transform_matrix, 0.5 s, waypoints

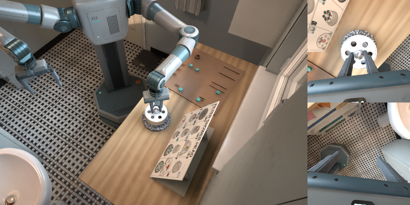R 447 -405 250, 0 0 -100, 0 -100 0, 128. L 694 112 109, 0 0 -100, -16 -99 0, 34. Base. Camera 1245 -96 1088, -52 18 -84, 35 94 -1
right matrix: 1.000 0.000 -0.002 0.447 0.000 -1.000 0.002 -0.405 -0.002 -0.002 -1.000 0.250; gripper: 0.128
left matrix: 0.987 -0.161 0.005 0.694 -0.161 -0.987 0.004 0.112 0.004 -0.005 -1.000 0.109; gripper: 0.034
base: 0.000 0.000 0.000

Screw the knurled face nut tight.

left matrix: 0.562 0.827 0.001 0.694 0.827 -0.562 0.002 0.112 0.002 -0.001 -1.000 0.109
base: 0.000 0.000 -0.001
